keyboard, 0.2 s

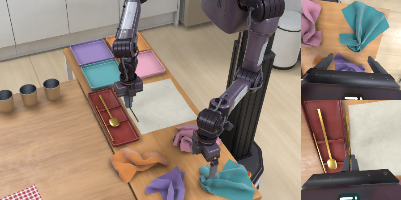R -58 1284 1401, 0 100 0, 91 0 41, 4. L 216 1230 1044, 0 100 0, 42 0 -91, 110. Base. Camera 1339, 2 67 74, 100 -3 0

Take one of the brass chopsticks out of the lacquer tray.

R> d27 w13 x4
